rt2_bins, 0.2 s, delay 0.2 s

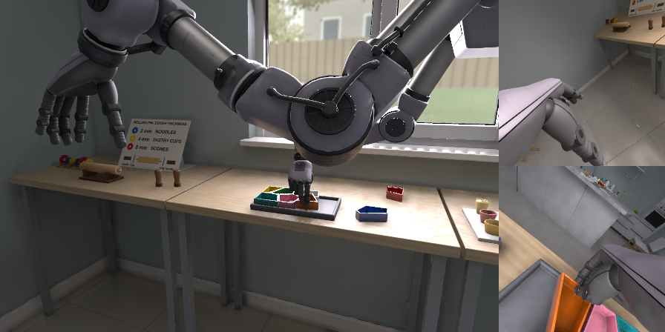R 441 -244 54, -5 -3 -100, -17 98 -3, 0, tips 15 40 124, 21 53 125, 5 53 125, -12 43 56, -28 40 51. L 593 425 352, 0 0 -100, -100 0 0, 96, tips 15 12 123, 26 -105 124, 5 -106 125, -16 -106 122, -40 -102 103. Base. Camera 119 773 429, 46 -86 -23, -88 -47 -1

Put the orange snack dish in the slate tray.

0 128 128 126 128 128 128 255 128 128 128 128 129 128 128 128 128 128 128 128 128 128 128 128 128 128 128 128 128 0 128 128 128 128 128 128 128 128 128 128 128 128 128 128 128 128 128 128
